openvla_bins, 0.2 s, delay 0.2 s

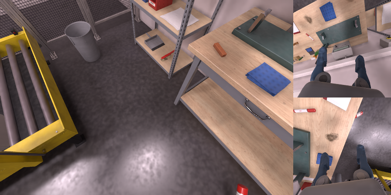R 770 75 214, 1 45 89, -37 83 -42, 69. L 730 -572 143, 1 44 90, -1 -90 45, 72. Base. Camera 1436, -1 -44 -90

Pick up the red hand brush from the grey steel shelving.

117 120 111 129 129 131 244 128 128 128 128 128 128 255 128 128 128
